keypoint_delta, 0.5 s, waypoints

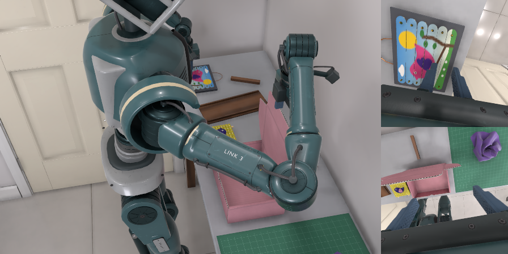R 217 754 801, 0 100 0, 23 0 -97, 110. L -54 1094 1454, 0 100 0, -99 0 -17, 30. Base. Camera 1141, -2 69 72, 100 3 0

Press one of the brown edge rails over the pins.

R500500500 L620476496507499471490500526
